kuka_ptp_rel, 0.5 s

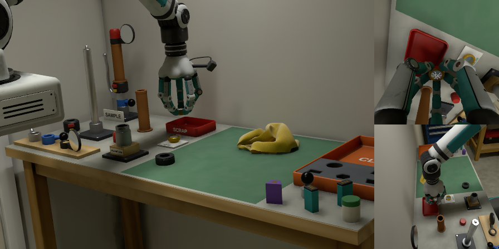R joints -20 61 64 0 55 -137, 700 234 76, -1 0 -100, -92 40 1, 27, tips 0 -22 146, 21 -7 146, 13 17 146, -12 17 147, -21 -7 146. Torso joints 780. Base. Camera -351 -1066 469, 61 75 -25, 76 -65 -8

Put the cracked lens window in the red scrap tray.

PTP_REL {A1 0.43, A2 6.11, A3 -9.85, A4 -0.16, A5 3.82, A6 2.95}
GRIP(12.5)
